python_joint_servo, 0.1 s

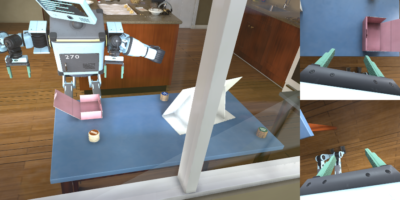R joints 107 83 -58 139 102 -102 57, 333 -347 145, 0 0 -100, -1 -100 0, 90. L joints 108 52 -58 140 76 -103 71, 425 196 164, 42 -8 -91, -17 -98 0, 90. Torso joints 329. Base. Camera 1820 22 882, -81 24 -53, 24 97 8
right.servo_j([1.873, 1.451, -1.011, 2.421, 1.780, -1.788, 0.990])
right.gripper.move(0.090)
left.servo_j([1.890, 0.906, -1.012, 2.451, 1.321, -1.796, 1.236])
left.gripper.move(0.090)
torso.move(0.329)
base.move(0.000, 0.000, 0.000)

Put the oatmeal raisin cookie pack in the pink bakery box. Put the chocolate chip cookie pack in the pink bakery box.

right.servo_j([1.874, 1.449, -1.011, 2.423, 1.780, -1.790, 0.994])
left.servo_j([1.889, 0.909, -1.010, 2.453, 1.322, -1.794, 1.235])
base.move(0.001, 0.006, 0.000)
